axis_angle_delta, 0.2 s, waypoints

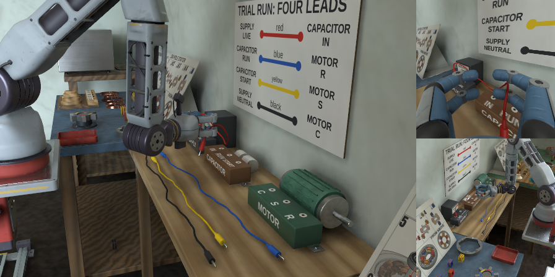R 792 -15 135, 80 60 -6, 60 -80 5, 22, tips 18 -19 131, 18 19 131, -18 20 131, -18 -19 131. Base. Camera 446 -1004 404, 32 90 -29, 94 -34 0

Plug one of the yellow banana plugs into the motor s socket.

position: 0.0 -0.1 0.0; gripper: 2.2; thumb: 0.0 0.0 0.0; index: 0.0 0.0 0.0; middle: 0.0 0.0 0.0; ring: 0.0 0.0 0.0
base: 0.0 -2.5 0.0
